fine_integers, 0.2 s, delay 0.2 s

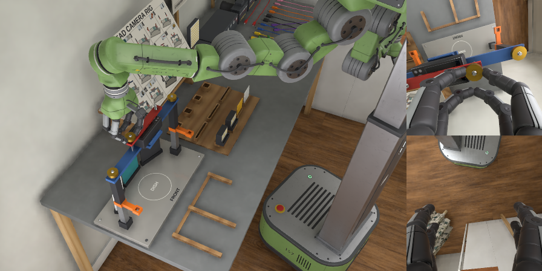R 84 -368 70, 0 0 -100, 98 17 0, 126, tips 18 -74 147, 18 74 147, -18 74 147, -18 -74 147. L 371 726 323, 0 0 -100, -3 100 0, 22, tips 18 19 146, 18 -19 147, -18 -6 142, -18 6 142. Base. Camera -298 1138 1133, 46 -50 -73, -73 -68 0
8436,-36755,6983,-20176,-24042,57,12610,1845,-7385,14667,1842,7367,14673,-1842,7368,14672,-1842,-7369,14672,37138,72551,32269,486,-31387,-1,2213,1836,1867,14642,1842,-1946,14661,-1842,-621,14229,-1842,588,14242,0,0,0

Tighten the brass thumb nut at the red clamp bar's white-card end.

8415,-36776,6971,-20169,-24035,43,12610,1845,-7381,14669,1842,7362,14675,-1842,7362,14675,-1842,-7362,14675,36348,70952,32380,-14333,-27938,2,721,1818,398,14102,1842,97,13901,-1842,-1,13964,-1842,-33,13975,7,15,1
